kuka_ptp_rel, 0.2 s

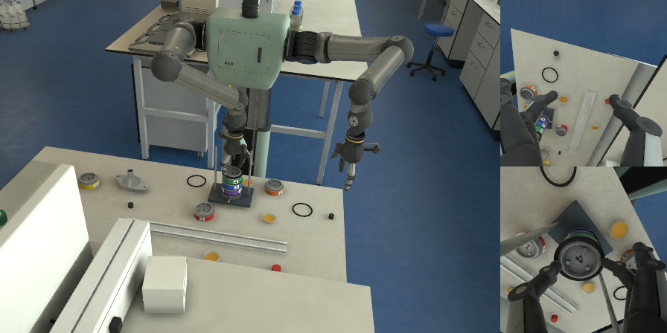R joints 93 0 -120 118 -61 -10 58, 309 18 152, -1 1 -100, -83 55 2, 61, tips 0 -44 145, 23 80 145, 0 35 146, -23 79 145. L joints 125 63 -132 103 -77 13 -45, 483 428 312, -2 -1 -100, 98 18 -2, 80, tips 0 49 145, 23 -102 129, 0 -48 146, -23 -103 129. Torso joints 881. Base. Camera 1697 246 1162, -81 -9 -58, -16 98 7

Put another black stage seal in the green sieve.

R: GRIP(46.2)
R: SET_thumb({thumb_x 0.0, thumb_y -3.1, thumb_z 0.8})
R: SET_index({index_x 0.0, index_y 5.6, index_z -3.8})
R: SET_middle({middle_x 0.0, middle_y 5.8, middle_z 2.0})
R: SET_ring({ring_x 0.0, ring_y 6.3, ring_z -3.2})
L: GRIP(79.9)
